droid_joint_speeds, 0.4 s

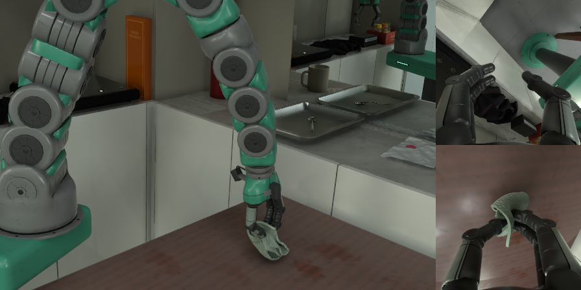R joints 66 7 3 32 8 7 -55, 280 -629 828, 19 -7 -98, 91 -35 21, 2, tips 0 -8 145, 12 11 147, -12 11 147. L joints -23 4 3 22 -5 26 46, 500 50 1064, 0 -1 -100, -92 -39 1, 45, tips 0 32 145, 12 -30 147, -12 -30 146. Camera -721 -924 1387, 87 36 -33, 40 -92 5

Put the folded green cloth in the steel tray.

[-0.26, -0.08, -0.04, -0.06, 0.14, 0.11, 0.23, 1.00, 0.000, 0.000, 0.000, 0.000, 0.000, 0.000, 0.000, 0.000, 0.000, 0.00, 0.00, 0.00, 0.00, 0.00, 0.00, 0.00, 0.64, 0.000, 0.000, 0.000, 0.000, 0.000, 0.000, 0.000, 0.000, 0.000]
